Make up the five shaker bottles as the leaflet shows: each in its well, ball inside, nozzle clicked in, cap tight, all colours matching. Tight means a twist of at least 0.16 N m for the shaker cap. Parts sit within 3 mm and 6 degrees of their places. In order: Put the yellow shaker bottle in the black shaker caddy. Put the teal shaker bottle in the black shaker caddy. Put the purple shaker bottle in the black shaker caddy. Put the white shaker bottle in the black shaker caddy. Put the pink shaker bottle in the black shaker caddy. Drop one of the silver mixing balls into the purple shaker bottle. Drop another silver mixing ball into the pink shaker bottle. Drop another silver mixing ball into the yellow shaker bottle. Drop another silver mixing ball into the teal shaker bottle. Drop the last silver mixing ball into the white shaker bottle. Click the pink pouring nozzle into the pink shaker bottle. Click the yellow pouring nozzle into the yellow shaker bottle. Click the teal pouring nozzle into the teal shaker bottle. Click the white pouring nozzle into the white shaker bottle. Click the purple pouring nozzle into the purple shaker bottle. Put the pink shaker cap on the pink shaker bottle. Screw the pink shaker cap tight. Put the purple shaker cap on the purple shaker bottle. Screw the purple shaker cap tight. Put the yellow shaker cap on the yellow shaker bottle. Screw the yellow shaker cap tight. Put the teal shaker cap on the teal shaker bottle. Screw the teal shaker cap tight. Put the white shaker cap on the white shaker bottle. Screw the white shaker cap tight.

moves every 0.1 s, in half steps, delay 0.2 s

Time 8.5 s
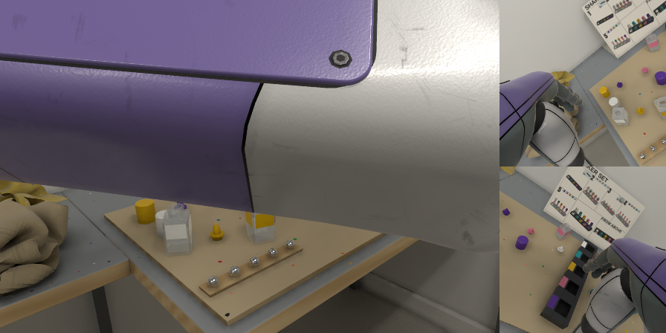C517 R568508407500600500445500583096t515488623i521606624m504606625r487607622e638504410 L484496355500600500555500417096t515512623i521394624m504394625r487393622e463496289

hold
R500502500 L500502500
Re504498498 Le500498496
R500502500e509494496 Le500494491
Re513488494 Le500488487
Re516486492 L500504500e500486482
Re518484491 Le501484479
R500502500e520480490 Le502480477
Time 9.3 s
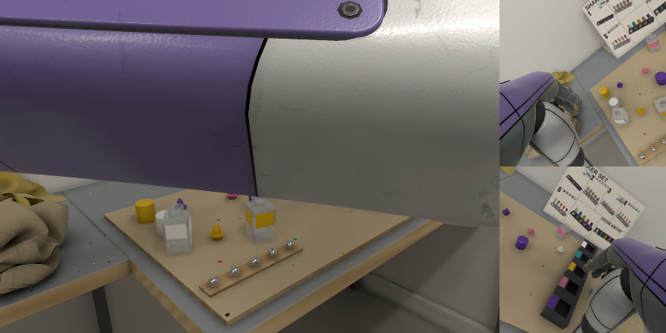C517 R568509407500600500445500583096t515488623i521606624m504606625r487607622e641502408 L484496355500600500556500417096t515512623i521394624m504394625r487393622e463495287

Re519482488 Le503480479
Re521478488 L500500500e503478479
R500498500e520474486 Le504476476
Re518476487 Le505476478
Re516478488 L500498500e504478480
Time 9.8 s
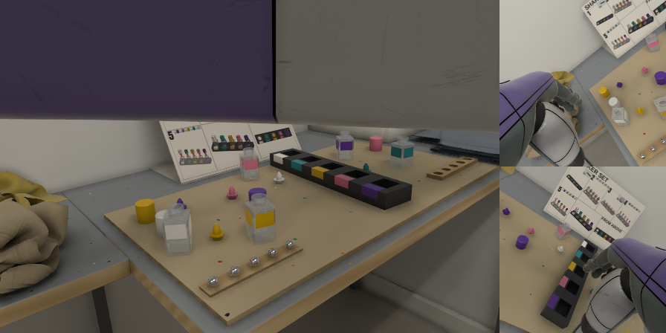C517 R568509407500600500444500583096t515488623i521606624m504606625r487607622e645497406 L484496355500600500556500417096t515512623i521394624m504394625r487393622e463489281

R500500500e512484492 Le504484485
Re506488495 L500498500
hold
hold
hold
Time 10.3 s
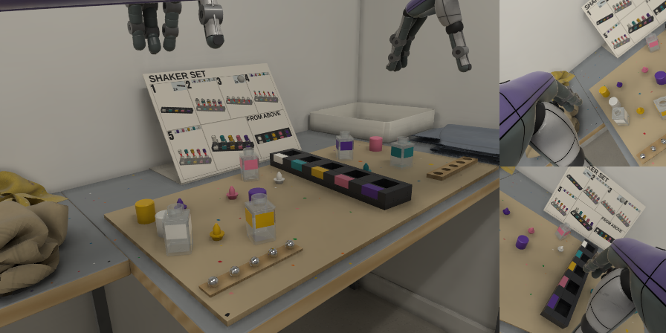C517 R568509407500600500445500583096t515488623i521606624m504606625r487607622e648493403 L484496355500600500555500417096t515512623i521394624m504394625r487393622e464485278

hold
Ri501500500r500494501
Ri502500500m501500500r500467498
Rm502500500r502438474
Ri502500500r502445453
Rr504471450
